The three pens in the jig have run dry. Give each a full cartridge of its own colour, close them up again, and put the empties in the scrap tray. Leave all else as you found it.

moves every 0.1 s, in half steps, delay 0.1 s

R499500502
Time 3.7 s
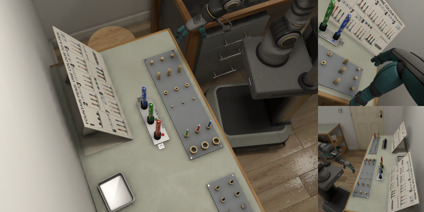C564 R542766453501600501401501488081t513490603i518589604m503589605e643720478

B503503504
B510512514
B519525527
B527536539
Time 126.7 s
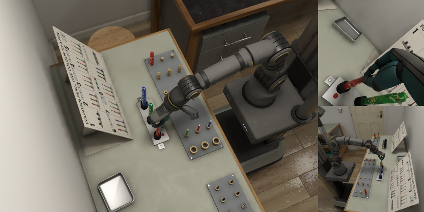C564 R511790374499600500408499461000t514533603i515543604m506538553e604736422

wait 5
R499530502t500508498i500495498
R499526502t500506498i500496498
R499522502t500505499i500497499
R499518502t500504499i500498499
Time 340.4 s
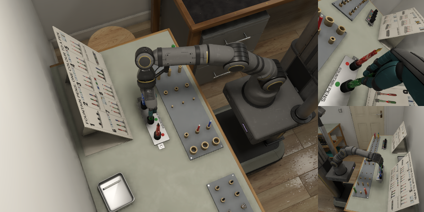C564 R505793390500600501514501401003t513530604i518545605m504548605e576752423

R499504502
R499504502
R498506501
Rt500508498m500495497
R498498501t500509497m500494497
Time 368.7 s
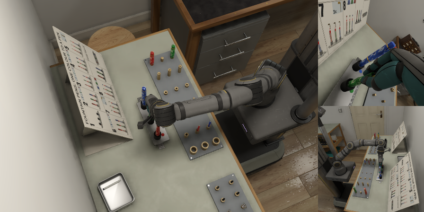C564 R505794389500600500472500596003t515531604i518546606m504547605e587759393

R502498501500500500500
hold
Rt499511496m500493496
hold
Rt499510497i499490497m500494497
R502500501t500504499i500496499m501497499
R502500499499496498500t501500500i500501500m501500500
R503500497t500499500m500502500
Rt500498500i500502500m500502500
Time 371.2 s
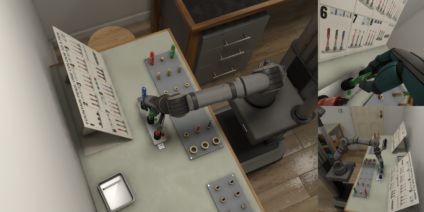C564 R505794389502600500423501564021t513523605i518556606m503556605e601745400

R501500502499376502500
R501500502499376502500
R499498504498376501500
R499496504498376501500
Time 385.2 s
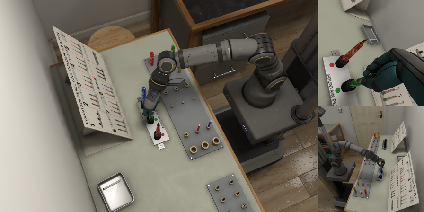C564 R506795390500600501440501420004t512530604i518544604m503548605e595739423

R500496500500594500500t502512496i499495498m501493497
R500496500501594502500
R498498499501594502500i499493497m501491496
R498498499501594502500i499494498m500490496
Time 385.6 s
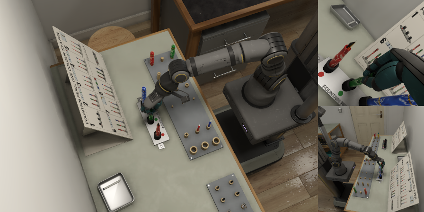C564 R506794389501600501409502460002t513532603i518544605m503550606e603736421

R498498501502594501500
R498498501502596501500e501518435
R498498501502596501500m502489495
R499498502502596501500
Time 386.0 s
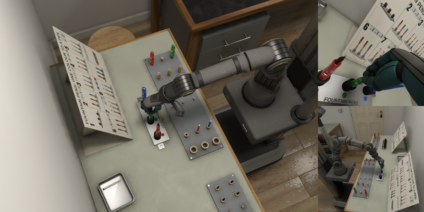C564 R505794389502600500400502509001t514533603i517543605m502549606e605737415

R499498502504596501500
R501498502504596501500t499508497m500491496
R501498502502596499500
R501498502502596499500
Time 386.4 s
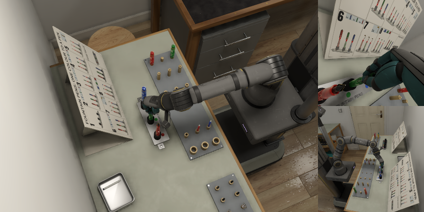C564 R505794389501600499418501557001t514533603i518542604m504550606e602743403

R501498504502594499500m501488494
R501500502502582499500
R504500501501564498500
R504500501501540498500
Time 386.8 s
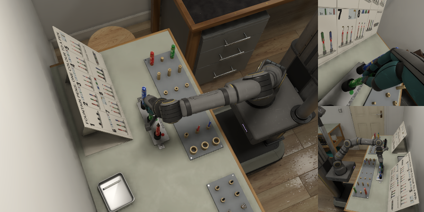C564 R504794389501600499456501590001t514533603i518542604m504550606e592754395

R504500499501522498500i500497499m500489495
hold
hold
Rt499509497m500488494
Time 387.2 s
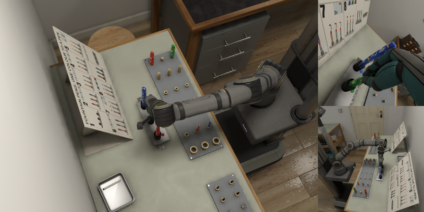C564 R504794389500600499472501596001t514532603i518542605m504549606e586759394

hold
R502498501500500500500
hold
hold
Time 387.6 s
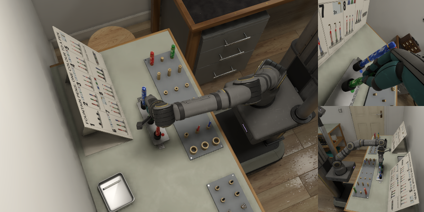C564 R504794389500600499473501596000t514533603i518542605m502549606e586759394

R502498501
Rt498507498m502490495
R502500501t499503499i500499499m501496498
R504504499501498496500t500500499i500501500m499500500
Rt500499500i500502500m499501500
Rt500498500i500502500m500501500
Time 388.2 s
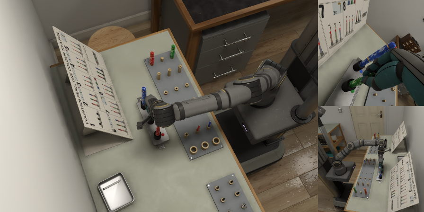C564 R504794389500600500473501596002t515532603i518543605m501550606e586759394

Rt500497500i500502500m500502499
Rt499495500i500505500m500505499
Rt499492500i500512500m501507499
Rt499494501i500514500m502505500
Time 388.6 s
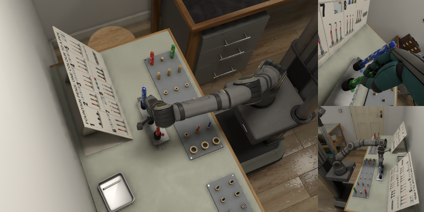C564 R504795388501600500472500596009t514528603i518547604m501554605e586759394

Rt499496501i499512500m502502500
Ri499503501
Ri500498501m500499500
R501500502
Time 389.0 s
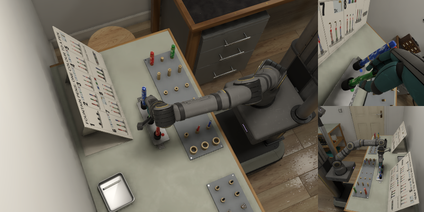C564 R505795389501600500472500596023t513523604i518559605m503557605e586759394

R501500502500484500500
R501500502500464500500i500499500
R501498502498434499500
R501498502498408499500
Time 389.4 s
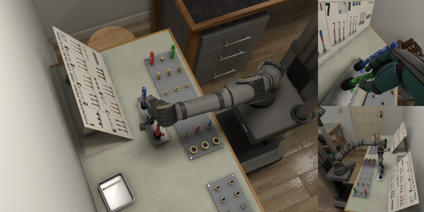C564 R505795389501600500463500593021t513523604i518557606m503556605e589757394

R502498501500388500500
R502500499500378500500
R502500499500374500500
R502500499499374502500
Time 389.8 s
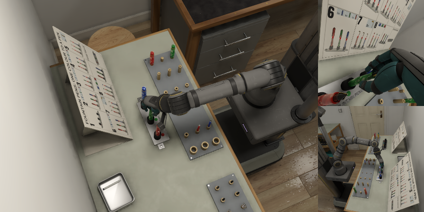C564 R505795389502600500417502556021t513523604i518556606m503556605e600744401

R504500501498374501500
R503498503498374501500
R501496504498376501500
R499494504497376503500
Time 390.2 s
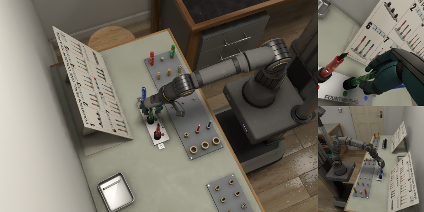C564 R506796389503600502400503491021t513523604i518556606m503556605e604737416

R497494503497374503500
R497494503497374503500
R496494501496372501500
R496496501496372501500
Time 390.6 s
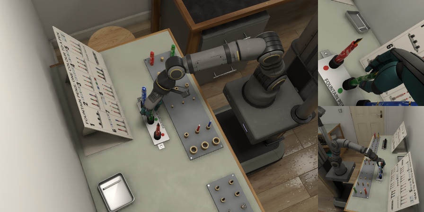C564 R506795390501600503428503431021t513523604i518556606m503556605e600737423

R496498501494372498500
R497498503494374498500
R498498506497388497500
R500500508497408497500
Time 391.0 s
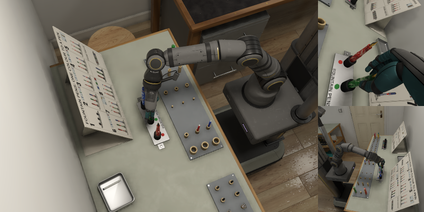C564 R505795390499600502488502401021t513523604i518556606m503556605e585744424

R500500508499438498500
hold
hold
hold
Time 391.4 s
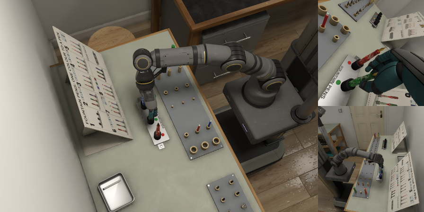C564 R505795390499600501522501402021t513523604i518556606m503556605e574754424

hold
hold
Rt500504500i500495500m500496500
Rt500505500i500494500m500495500
Ri500494500m500495500
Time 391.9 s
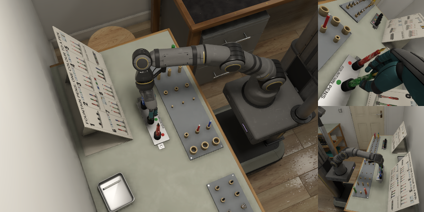C564 R505795390499600501523501403017t513525604i518554606m503554605e573755424

Rt500504500i500494500m500495500
Rt500504500i500494500m500495500
Rt500504500i500493500m500495500
Rt500501500i500496500m500499500
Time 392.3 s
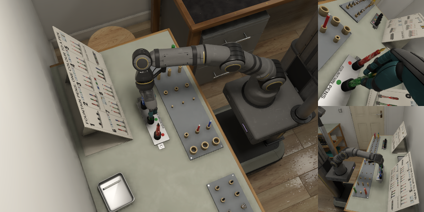C564 R505795390499600501522501403007t513529605i518548606m503549606e573755424

Rt500505498i499496498m501499499
Rt501511496i499493496m501497498
Rt501513495i499493496m500496497
Rt501509497i499495497m500497498
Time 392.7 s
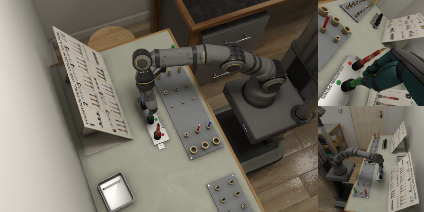C564 R505795390499600501523501403004t513530604i518545606m504548605e573755424

hold
hold
R500498500500514500500
R500498500500530500500t500510497i500493497m500496499
R501498498500554500500t500511496i499492496m500495498
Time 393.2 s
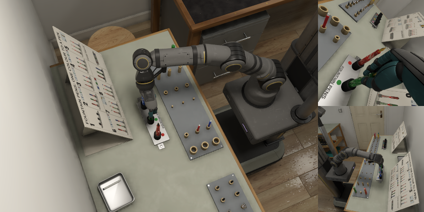C564 R505795390500600501519501402004t514530604i518546605m503548605e573755424

R499500498499574502500t500508498i499495498m500496499
R499500498499586502500e580436491
R498500499499592502500t500509497
R498500499500594500500t500509497i500495498
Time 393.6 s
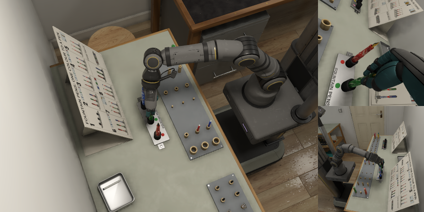C564 R505795390499600501481501402004t513530604i517545605m503548605e583746424

R498500499500594500500t500510496i500494498
R498500499500594500500t500511496m501496498
R496498501499594502500t500510497i500495498
R496498501499594502500t500508498i499496499
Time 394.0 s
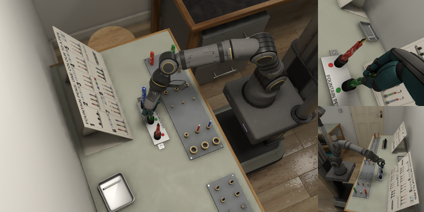C564 R505795390501600502435502424003t513530604i518544605m503549605e595739423

R496498499499594502500i499497499
R496498501499594502500
R496498501499594502500i500496498
R498498501499596502500
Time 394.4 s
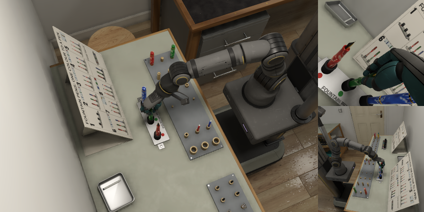C564 R505795389501600502406502465004t513530604i518545605m504549605e602736421

R498500501499596502500
R498498501499596502500
R498500501500596500500t500509496i499495498m500494497
R498498501502596501500t500511496i499494498m500493497e486536423
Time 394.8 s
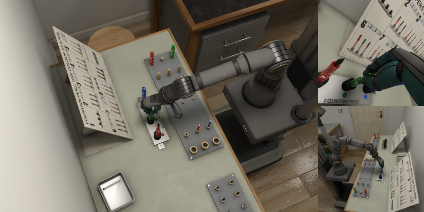C564 R505795389502600500401502516003t513531604i518545605m504549606e604737415

R498498501502596501500
R499498502501596502500
R499498502501594502500t500509497i499495498
R499498502502594501500t500507498i499496499m500494498
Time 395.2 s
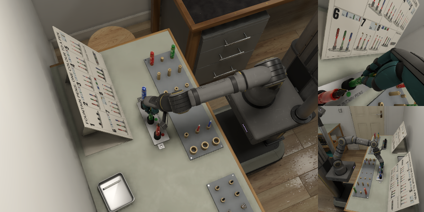C564 R505795389502600500422501563003t513531604i518544605m503549605e601743403

R499498502500592500500t500508497
R499498502500580500500
R502498501500564500500i500495498
R502500501500540500500t500508498m501493497
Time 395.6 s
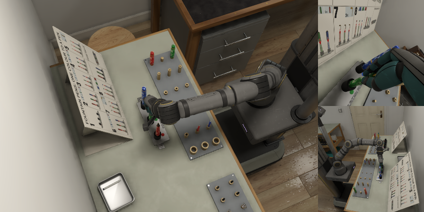C564 R504795389501600500460501592003t513531604i518545606m503549606e591754395

hold
hold
hold
Rt500510496i499495498m501492496
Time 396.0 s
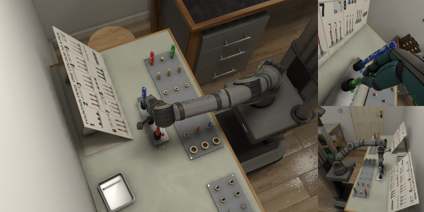C564 R504795389501600500472500596003t513531604i519544605m503549606e586759394

R502498501t500511496i499494498
Rt500509497i499495498m501493497
Rt500503499i500498499m500498499
Rt500499500i500501500m499500500
Rt500498500i500501500m500501500
Rt500498500i500502500m500502500
Rt500497500i500502500m500502500
Rt500494500i500507499m500505499
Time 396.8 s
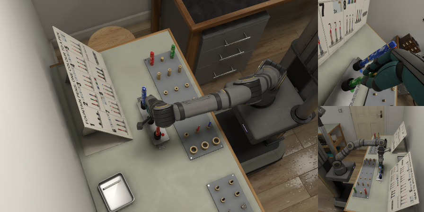C564 R504795389501600500473501596007t513530604i519546606m503551606e586759394

Rt500494500i500511499m500506499
Ri499511499m501504499
Ri499505500m501501500
Ri499500501
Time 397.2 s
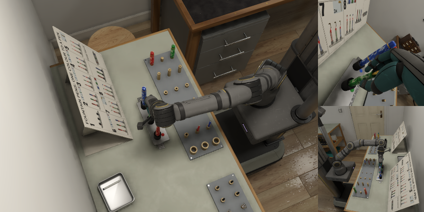C564 R505795389501600500472501596020t513524604i519556605m503557605e586759394

hold
R499500502500498500500
R500500500500482500500
R500500500500460500500
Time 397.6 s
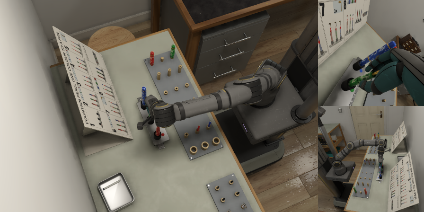C564 R505795389501600500472501596021t513523604i518557606m504556605e586759394

R502498501500428500500
R503498503500402500500
R503500503500384500500
R504502501500378500500
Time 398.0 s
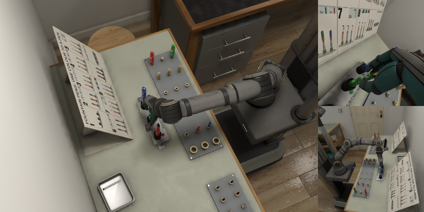C564 R505795389501600500444501583021t513523604i518556606m504556605e595750396

R502502499500374500500
R502500499500374500500
R502498499498374499500
R503498503498374501500
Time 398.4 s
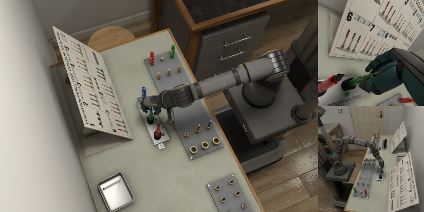C564 R505795389502600501405502530021t513523604i518556606m504556605e604739410

R501496502498374501500
R499494504497376503500
R497494503497376503500
R495494503496374501500
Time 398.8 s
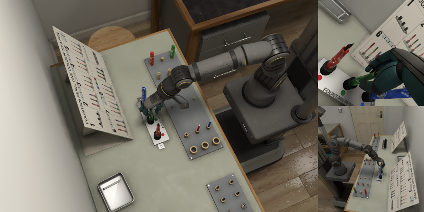C564 R506795389502600503407503463021t513523604i518556606m504556605e603736421

R495496503496372501500
R495498503494372500500
R497498503494372500500
R499498504494376498500
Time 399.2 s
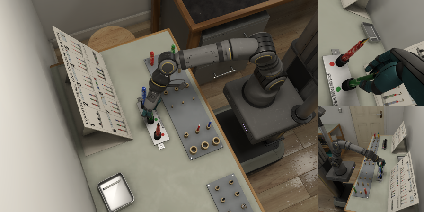C564 R505795390500600503451503413021t513523604i518556606m504556605e592740424

R498498506496392499500
R500500506497414497500
R501500504499444498500
hold
